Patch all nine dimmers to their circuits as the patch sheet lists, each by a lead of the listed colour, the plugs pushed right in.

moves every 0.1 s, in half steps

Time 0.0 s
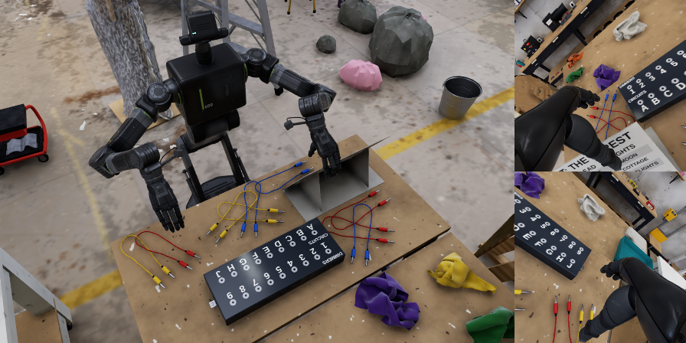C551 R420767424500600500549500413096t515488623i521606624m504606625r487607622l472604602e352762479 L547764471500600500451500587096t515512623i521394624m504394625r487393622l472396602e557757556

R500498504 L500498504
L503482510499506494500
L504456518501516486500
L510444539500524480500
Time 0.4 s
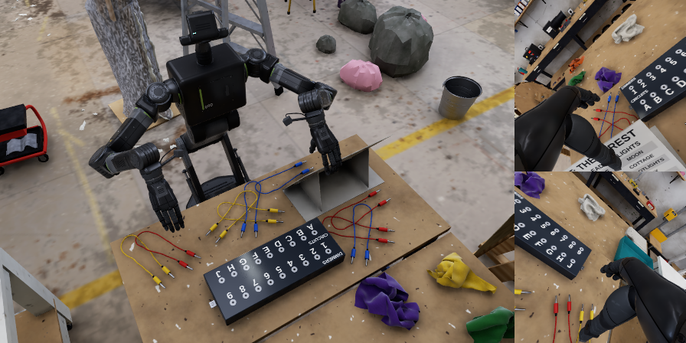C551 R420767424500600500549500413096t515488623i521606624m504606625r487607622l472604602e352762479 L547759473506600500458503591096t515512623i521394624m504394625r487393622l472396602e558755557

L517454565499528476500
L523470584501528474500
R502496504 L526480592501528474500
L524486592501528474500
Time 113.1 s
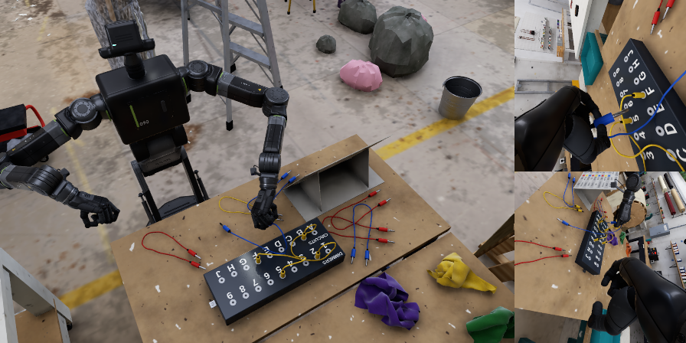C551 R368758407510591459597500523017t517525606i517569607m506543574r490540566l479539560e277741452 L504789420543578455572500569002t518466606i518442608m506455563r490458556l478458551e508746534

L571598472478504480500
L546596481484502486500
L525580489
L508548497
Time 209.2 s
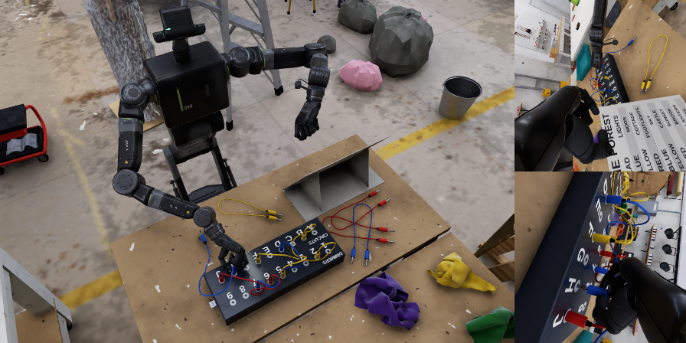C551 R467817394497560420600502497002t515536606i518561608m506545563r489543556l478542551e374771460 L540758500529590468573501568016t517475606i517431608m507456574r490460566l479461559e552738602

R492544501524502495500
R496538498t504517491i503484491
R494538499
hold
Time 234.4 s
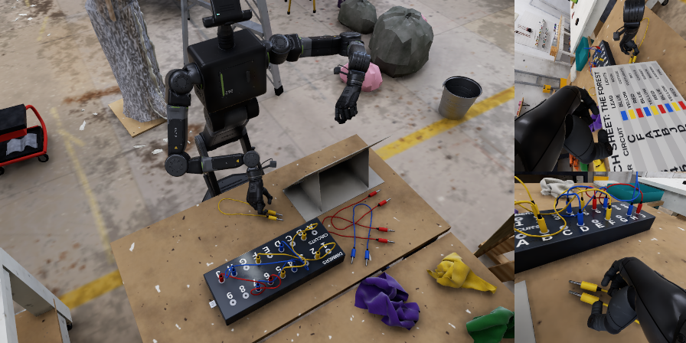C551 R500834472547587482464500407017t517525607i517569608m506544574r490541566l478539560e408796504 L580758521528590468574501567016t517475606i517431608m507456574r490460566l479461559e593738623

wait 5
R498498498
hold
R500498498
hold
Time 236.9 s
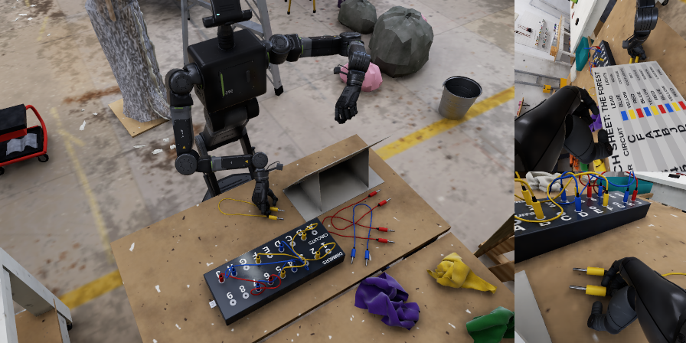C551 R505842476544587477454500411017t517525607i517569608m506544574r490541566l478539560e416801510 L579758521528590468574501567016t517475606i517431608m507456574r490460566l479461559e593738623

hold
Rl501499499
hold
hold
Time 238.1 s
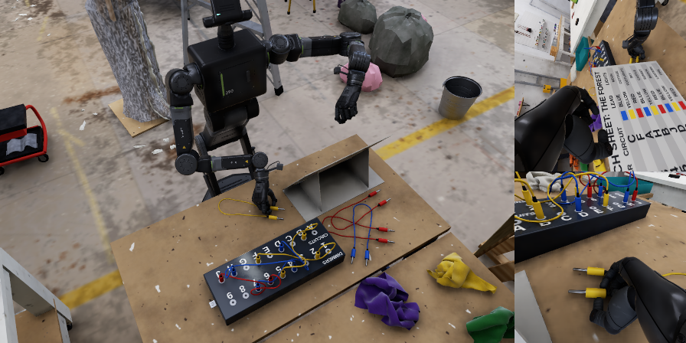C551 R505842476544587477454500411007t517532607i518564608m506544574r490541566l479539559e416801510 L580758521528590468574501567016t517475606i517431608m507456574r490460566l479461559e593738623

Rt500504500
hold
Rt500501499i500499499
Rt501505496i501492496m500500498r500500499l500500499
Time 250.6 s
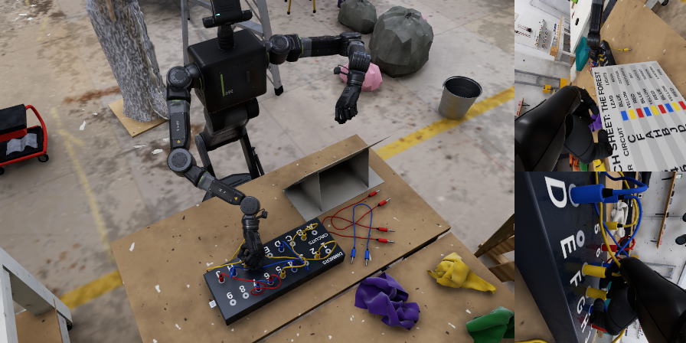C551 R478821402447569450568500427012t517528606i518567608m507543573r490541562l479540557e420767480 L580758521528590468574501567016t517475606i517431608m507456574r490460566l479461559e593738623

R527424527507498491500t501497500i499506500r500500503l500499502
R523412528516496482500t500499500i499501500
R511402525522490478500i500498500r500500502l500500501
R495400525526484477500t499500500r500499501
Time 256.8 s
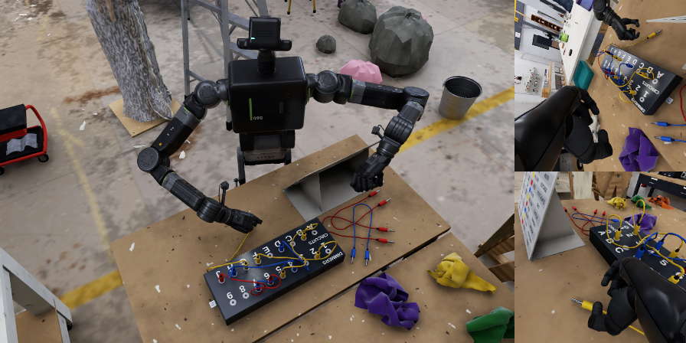C551 R481824451516587546594500466017t517524606i517569608m506543575r490540566l479539560e392772486 L582758436513590459595501531016t517475606i517431608m507456574r490460566l479461559e636738524

R498594502506498495500
R498558500
hold
hold
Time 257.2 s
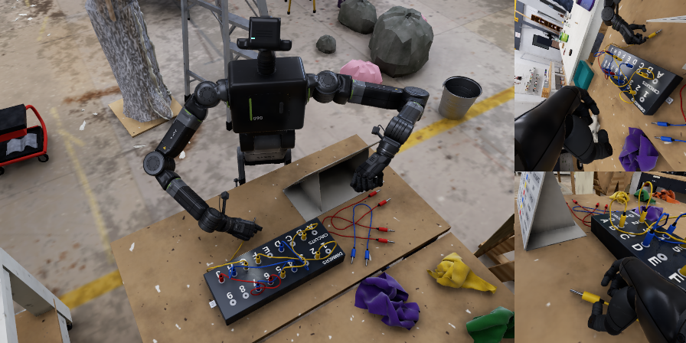C551 R481834451517586547594500466017t517524606i517569608m506543575r490540566l479539560e395778487 L582758436513590459595501531016t517475606i517431608m507456574r490460566l479461559e636738524

hold
hold
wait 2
R498498498
hold
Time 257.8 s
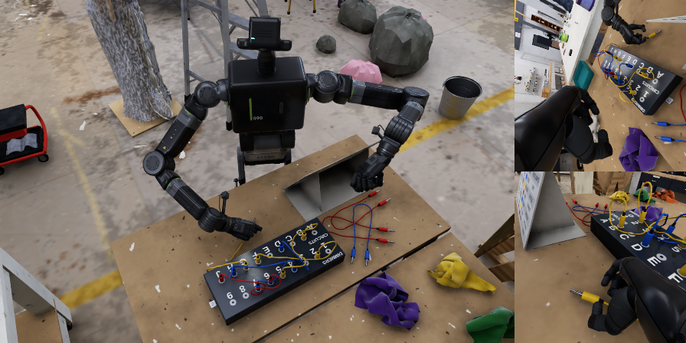C551 R481834450517587547594500466017t517524606i517569608m506543575r490540566l479539560e395777487 L582758436513590459595501531016t517475606i517431608m507456574r490460566l479461559e636738524

R500498500
hold
hold
R503518510e500504500
R508538515500502500500e504512504
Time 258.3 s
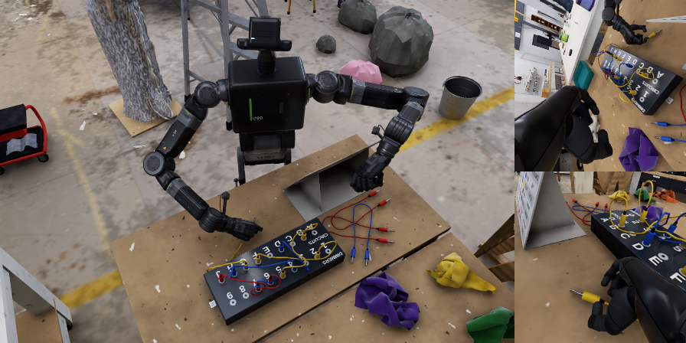C551 R481836451517587547594500466017t517524606i517569608m506543575r490540566l479539560e396778487 L582758436513590459595501531016t517475606i517431608m507456574r490460566l479461559e636738524

R507544513
R503536508500502500500
R498520504
R498508502
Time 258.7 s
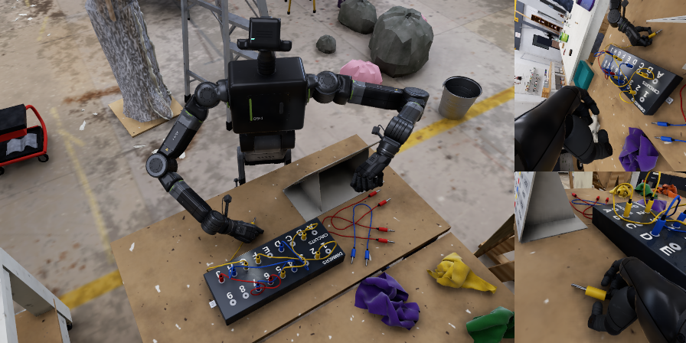C551 R482842453518587547594500465017t517524606i517569608m506543575r490540566l479539560e397781488 L582758436513590459595501531016t517475606i517431608m507456574r490460566l479461559e636738524

hold
hold
hold
Rt500501500i500499500
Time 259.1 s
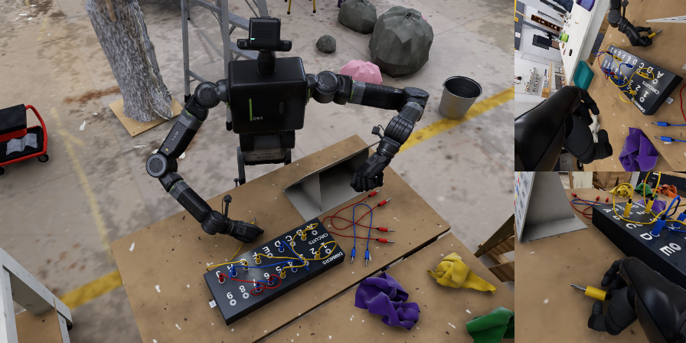C551 R482842453518587547594500465017t517524606i517569608m506543575r490540566l479539560e397781488 L582758436513590459595501531016t517475606i517431608m507456574r490460566l479461559e636738524

Rt501504500i501495500
Rt501504500
Rt501504500i501495500
Ri500495500
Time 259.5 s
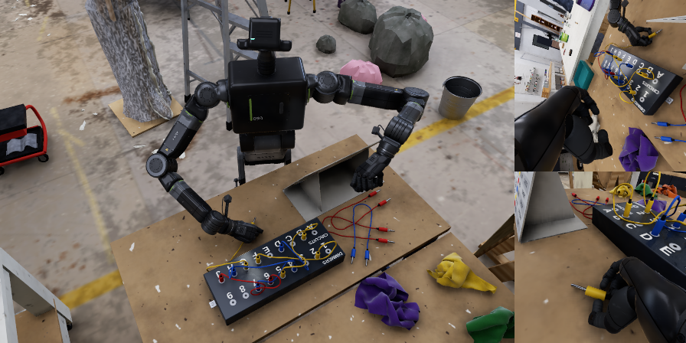C551 R482842453518587547594500465010t518529606i518563608m507543575r490540566l479539560e397781488 L582758436513590459595501531016t517475606i517431608m507456574r490460566l479461559e636738524

Rt500502500i500495500
Rt500502500i500495500
Rt500503500i501495500
Ri500497500
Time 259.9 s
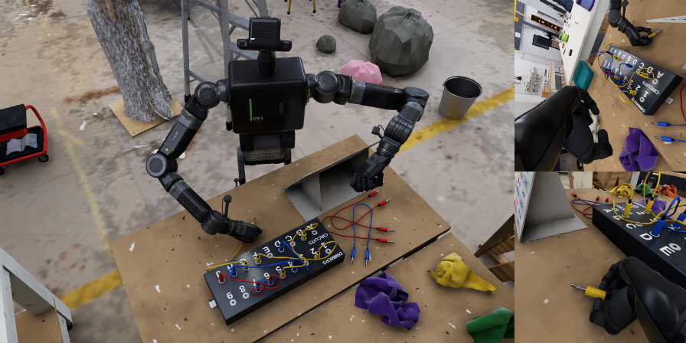C551 R482842453518587547594500465005t518531607i518558608m507543575r490540566l479539560e397781488 L582758436513590459595501531016t517475606i517431608m507456574r490460566l479461559e636738524

Rt500505498i501495498m500500499r500500499l500500499
Rt501512494i502488493m500500497r500500497l500500497
Rt502518490i504483489l501500497
Rt502518490i504483489m500500497r500500497
Rm500500497r500500497l501501498
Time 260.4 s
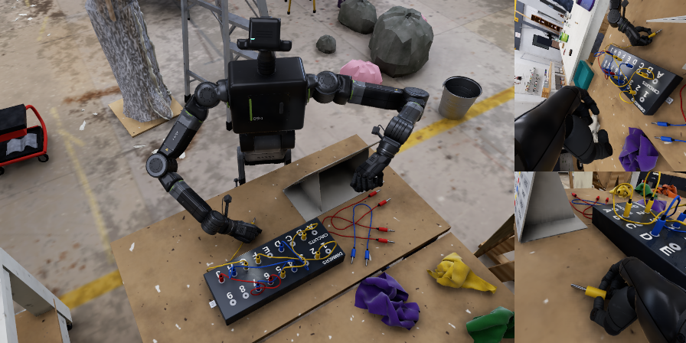C551 R482842453518587547594500465003t518533606i518558608m507543572r490540563l479539557e397781488 L582758436513590459595501531016t517475606i517431608m507456574r490460566l479461559e636738524

R498490500m500500497l501501498
R498466500496502504500m500500497r500500497l500500498
R500436500489506509500m500500497l500500498
R500408502482512516500m500500497r500501497l500500498
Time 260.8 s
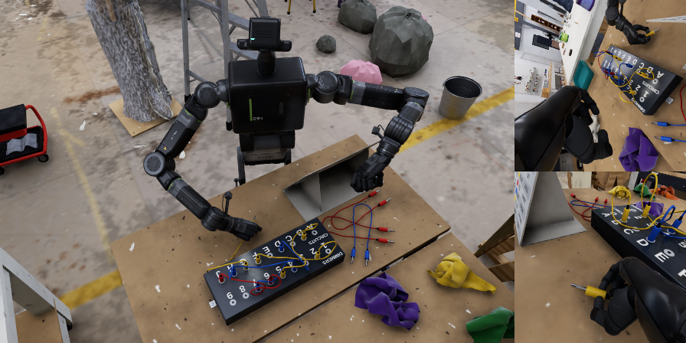C551 R482836452516589544593502463002t518533606i518558608m507544568r490540560l479540554e394777488 L582758436513590459595501531016t517475606i517431608m507456574r490460566l479461559e636738524

R498394502476514521500
R498388500472516523500m500500497r500501498l500501498
R497388494472516525500
R494390483472516525500
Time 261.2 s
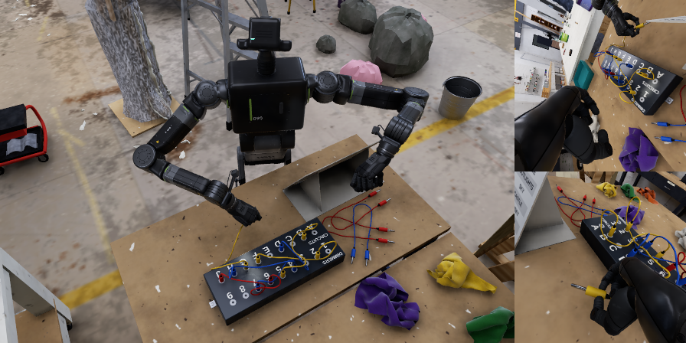C551 R482815451505597525588508453002t518533606i518558608m507544564r490541557l478541552e388767485 L582758436513590459595501531016t517475606i517431608m507456574r490460566l479461559e636738524

R486396465472518525500m500501499r500501499l500501499
R478412446472518525500
R472432427472516525500
R468456411472516525500m500501499r499501499e519466466
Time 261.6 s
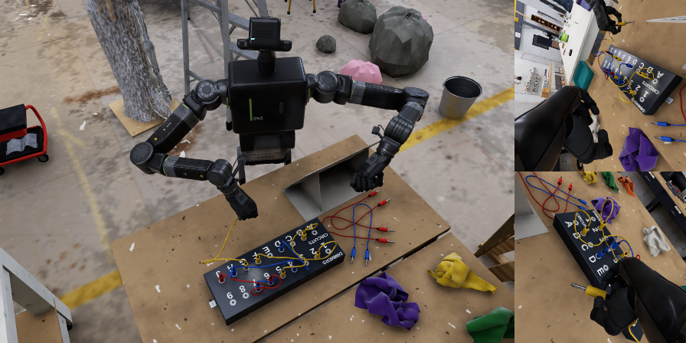C551 R477797440489599506579512440003t518533606i518558608m507545563r490542556l478542551e390758478 L582758436513590459595501531016t517475606i517431608m507456574r490460566l479461559e636738524

R467472401472516525500
R473482394470516525500
R483490393470516525500
R491494392470516525500
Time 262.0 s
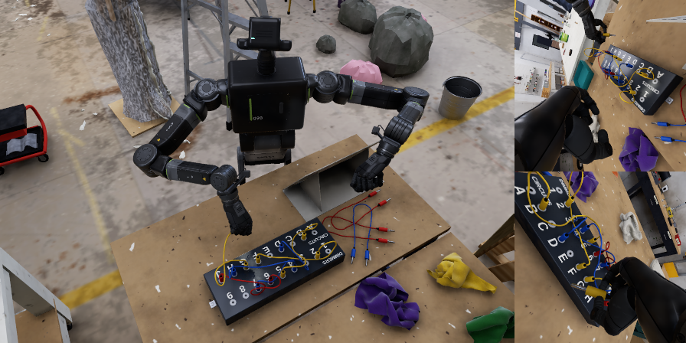C551 R472793418472595489569512429003t518533606i518558608m507545562r490543556l478542551e396754471 L582758436513590459595501531016t517475606i517431608m507456574r490460566l479461559e636738524

R497498392470516525500
R505500391470516525500
R509506390470516525500e572496458
R511510394470516525500e578496460
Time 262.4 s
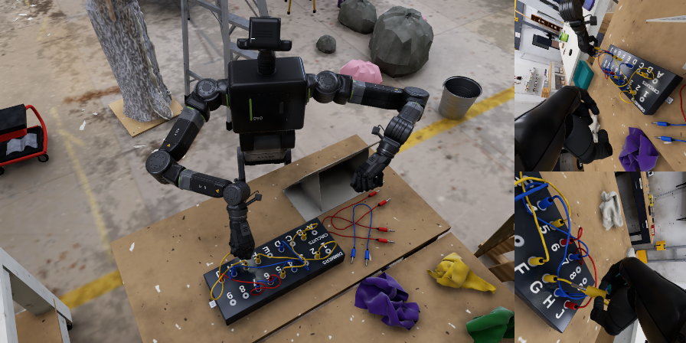C551 R471793395454586476559509419003t518533606i518558608m507545562r490543556l478542551e410754463 L583758436513590459595501531016t517475606i517431608m507456574r490460566l479461559e636738524

R511524398470516525500
R511546410470516525500
R509568429472512523500
R504580457483506514500
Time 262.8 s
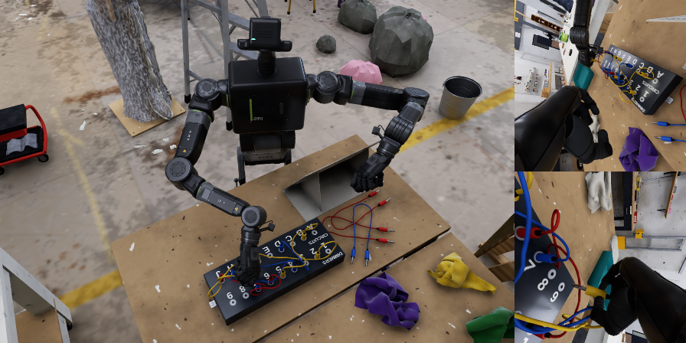C551 R473800376437571467548502412003t518533606i518558608m507545562r490543556l478542551e427757457 L583758436513590459595501531016t517475606i517431608m507456574r490460566l479461559e636738524

R500574480
R497546494
hold
hold
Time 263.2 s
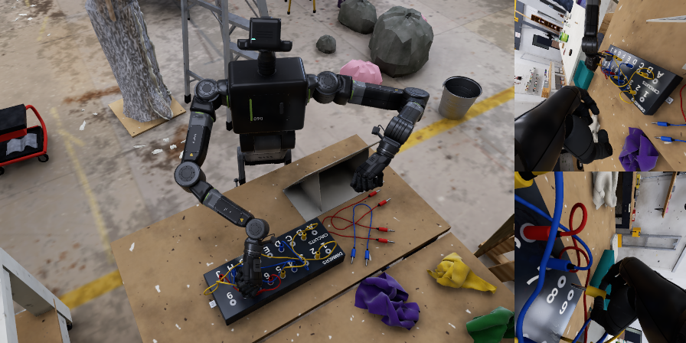C551 R473810373436568466547500412003t518533606i518558608m507545562r490543556l478542551e431762458 L582758436513590459595501531016t517475606i517431608m507456574r490460566l479461559e636738524

R498500504498500500500
hold
R498500502
hold
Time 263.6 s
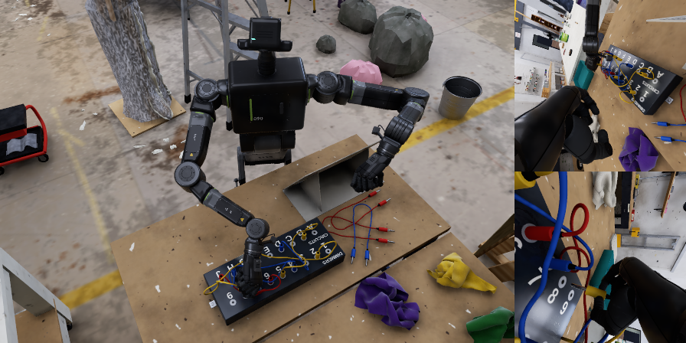C551 R473810373435568465547500412003t518533606i518558608m507545562r490543556l478542551e431762458 L583758436513590459595501531016t517475606i517431608m507456574r490460566l479461559e636738524

R501500506
R503504512
R503510512
R501518508
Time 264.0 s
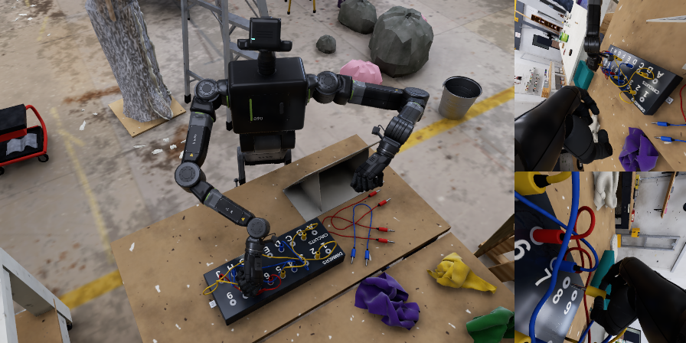C551 R474812375435568465547500412003t518533606i518558608m507545562r490543556l478542551e431763459 L583758436513590459595501531016t517475606i517431608m507456574r490460566l479461559e636738524

R498518504
R498514502
R498506498
R495500494e504492498
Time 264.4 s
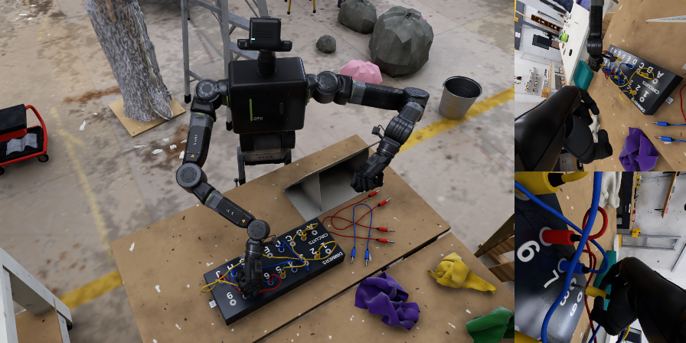C551 R474815374435568465547500412003t518533606i518558608m507545562r490543556l478542551e432764459 L583758436513590459595501531016t517475606i517431608m507456574r490460566l479461559e636738524

R493498493
R493496491
R495502494
R496504498
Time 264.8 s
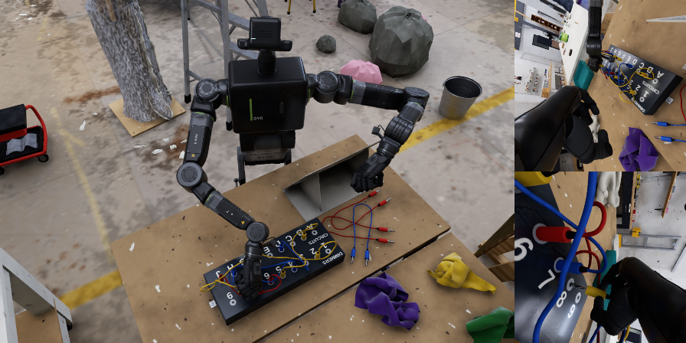C551 R473815373435568465547500412003t518533606i518558608m507545562r490543556l478542551e432763459 L583758436513590459595501531016t517475606i517431608m507456574r490460566l479461559e636738524

R498506504
R500506504
R503504506
R507502505
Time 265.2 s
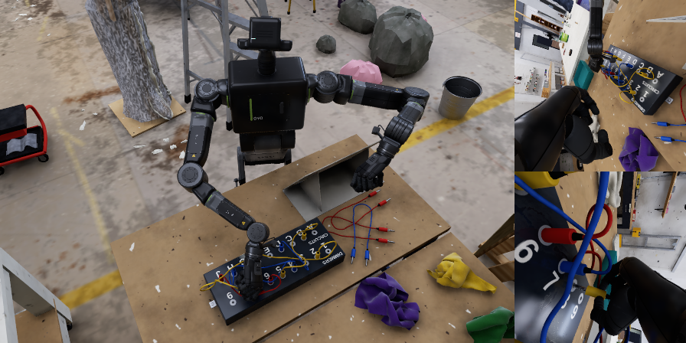C551 R474816373435568465547500412003t518533606i518558608m507545562r490543556l478542551e433764459 L583758436513590459595501531016t517475606i517431608m507456574r490460566l479461559e636738524

R507500507
hold
hold
R498500502
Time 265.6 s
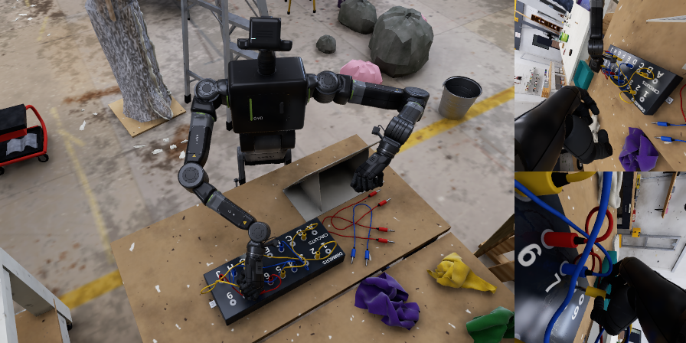C551 R475816374435568465547500412003t517533606i518558608m507545562r490543556l478542551e433764459 L583758436513590459595501531016t517475606i517431608m507456574r490460566l479461559e636738524

hold
R500502502
R507510507
R511520511
R507532509
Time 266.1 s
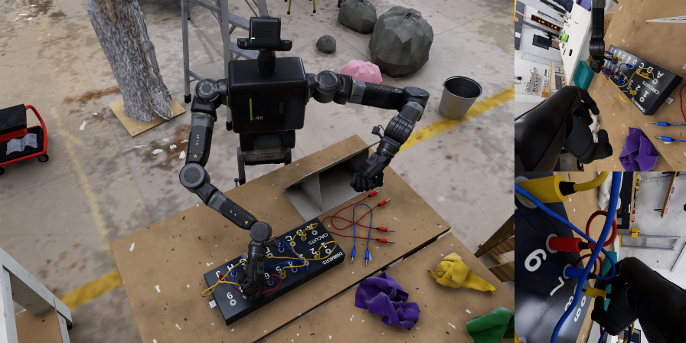C551 R476818374435568465547499412003t517533606i518558608m507545562r490543556l478542551e434765459 L583758436513590459595501531016t517475606i517431608m507456574r490460566l479461559e636738524

R501544506
R498542504502500500500
R496544502
R496534502
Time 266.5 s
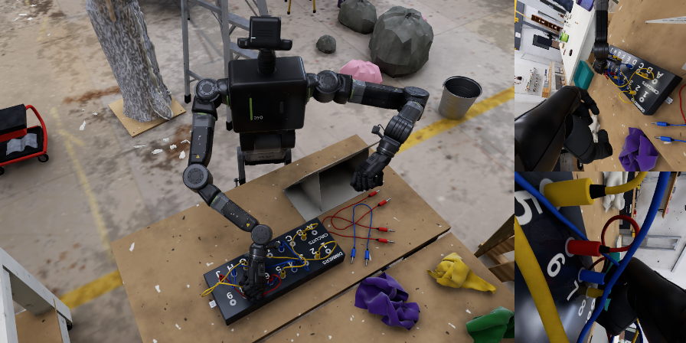C551 R477823375435568465547499412003t515534606i518558609m507545562r490543556l478542551e437767460 L583758437513590459595501531016t517475606i517431608m507456574r490460566l479461559e636738524

R496524502
hold
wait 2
R496514502t504516491i504483489m500500501r500500501l500500501
R498504502t503508496i502492494m500499505r500499502l501498502
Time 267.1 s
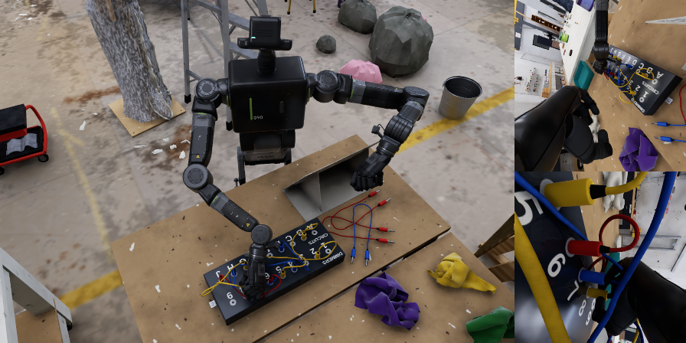C551 R477823375436568465547499412003t515534606i518558609m507545563r490543556l478542551e437768460 L582758437513590459595501531016t517475606i517431608m507456574r490460566l479461559e636738524

R498500502t502497501i500505498m500499506r500498505l500499504
R502492502t501492501i499510499m500498508r500498508l501498505
R515470510t501491501i498511500m499499508r500499508
R530442519t500493501i498510501r500500506l500500502e501476490
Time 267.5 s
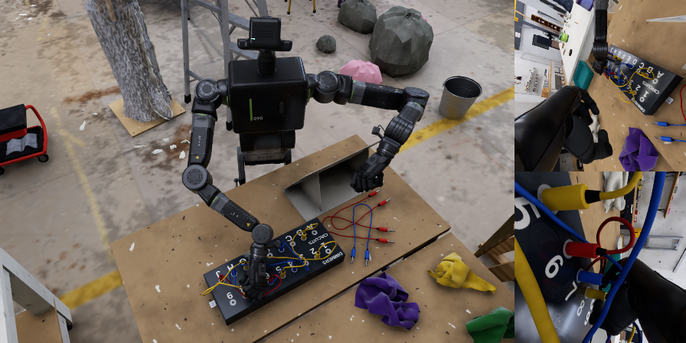C551 R478821375435568466547500412013t517527607i517567607m506543572r490540564l478539556e436767460 L583758436513590459595501531016t517475606i517431608m507456574r490460566l479461559e636738524

R539414522502496498500t500498500i499506500l500500502e494462485
R533400523505492493500i500502500e482456484
R513392529509484489500i500498500l501500502e455454489
R490398537512478485500i500497500
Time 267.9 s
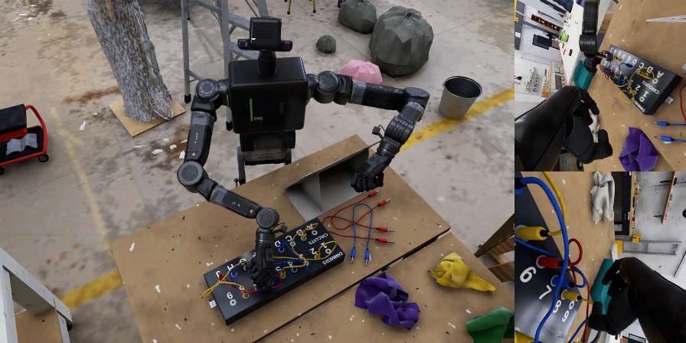C551 R485803380440572464552501415018t517525607i517572608m506543575r490540566l478539558e432759457 L583758436513590459595501531016t517475606i517431608m507456574r490460566l479461559e636738524

R460420544516474482500
R441444550518472480500
R433462549520470478500
R435470547520470478500l500499501
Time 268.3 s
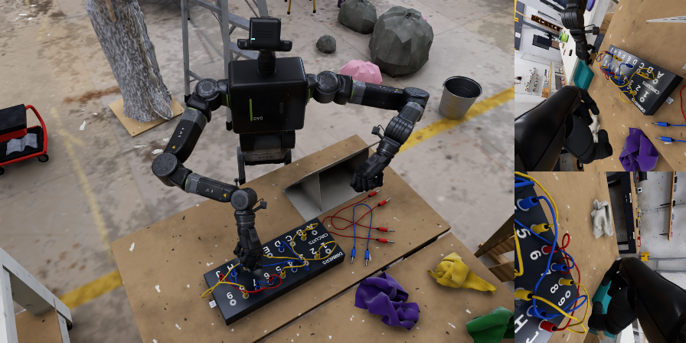C551 R476790389458583463568502427017t517525607i517570608m506543575r490540566l479540559e411754462 L582758436513590459595501531016t517475606i517431608m507456574r490460566l479461559e636738524

R438476543518472480500
R446480538516474482500
R464488524511484487500
hold
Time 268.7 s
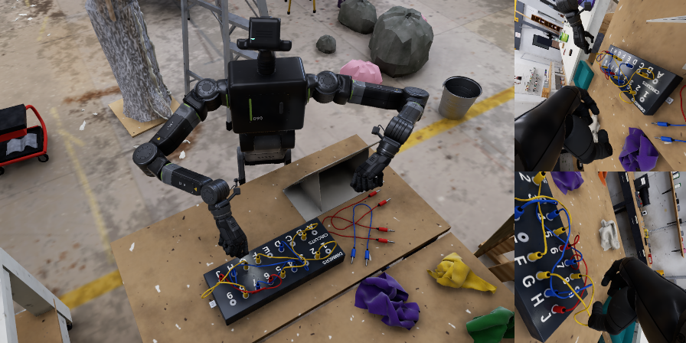C551 R467787397474590466580500440017t517525607i517570608m506543575r490540567l478539560e396751471 L582758436513590459595501531016t517475606i517431608m507456574r490460566l479461559e636738524

hold
hold
R498498502
hold
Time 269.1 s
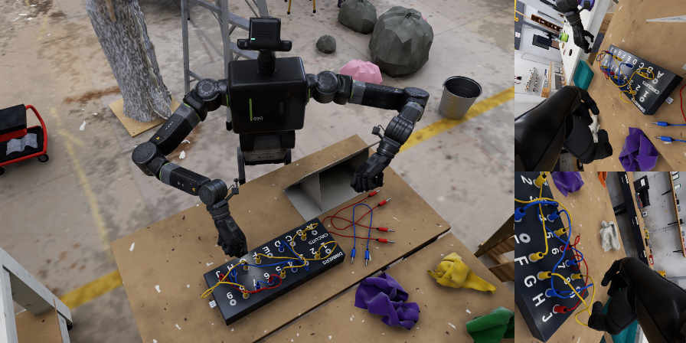C551 R467787397475591466580500440017t517525607i517570608m506543575r490540567l478539560e395751471 L583758436513590459595501531016t517475606i517431608m507456574r490460566l479461559e636738524

Le502482504
Le503474506
Le503474506
Le503478506
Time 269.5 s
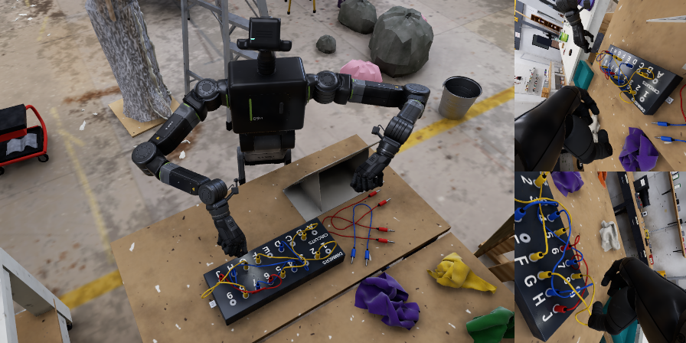C551 R466787397475591466580500440017t517525607i517570608m506543575r490540567l478539560e395751471 L582758436513590459595500531016t517475606i517431608m507456574r490460566l479461559e637734525

Le503478506
Re498496500 L498498502e501478506
Re498500500 Le501480506
Re498502500 Le500482504
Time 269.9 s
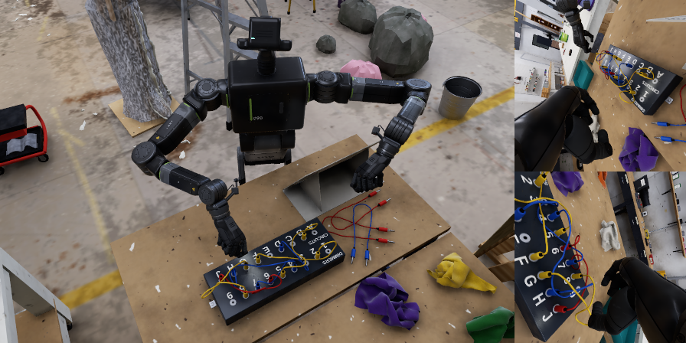C551 R466787397475591467580500440017t517525607i517570608m506543575r490540567l478539560e395750471 L582759436513590459595501531016t517475606i517431608m507456574r490460566l479461559e637730526

hold
Re500500500 Le500482504
Le498480504
Le499476506
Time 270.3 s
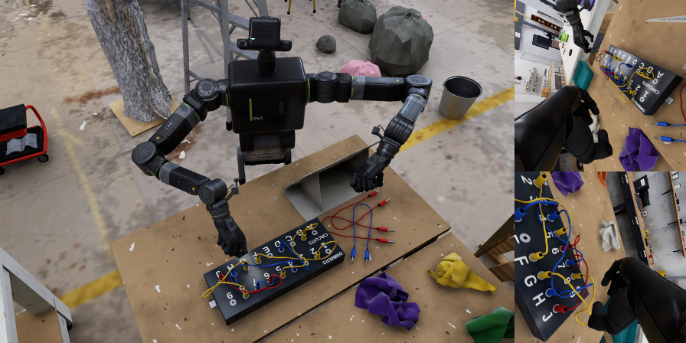C551 R466787397475591466580500440017t517525607i517570608m506543575r490540567l478539560e395750471 L582758436513590459595501531016t517475606i517431608m507456574r490460566l479461559e637726527

hold
Le498480504
hold
Le499478506
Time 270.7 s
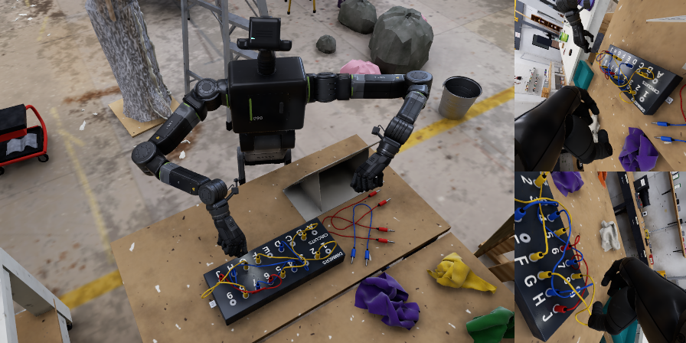C551 R466787397475591466580500440017t517525607i517570608m506543575r490540567l478539560e395750471 L582758436513590459595501531016t517475606i517431608m507456574r490460566l479461559e637723528

Le499478506
hold
hold
hold
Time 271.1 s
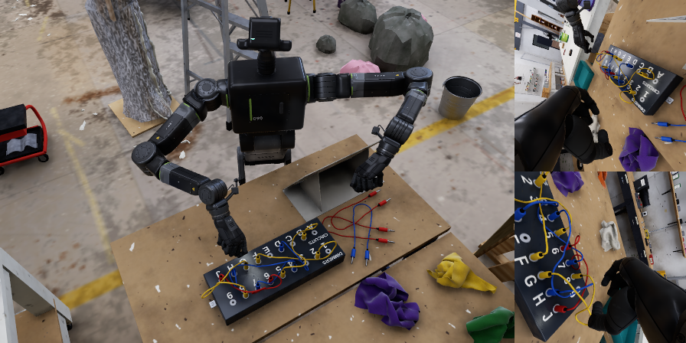C551 R466787397475591466580500440017t517525607i517570608m506543575r490540567l478539560e395750471 L582758436513590459595501531016t517475606i517431608m507456574r490460566l479461559e637720528

hold
L507514511500516500500
L516530520502532500500
L521540526504540502500
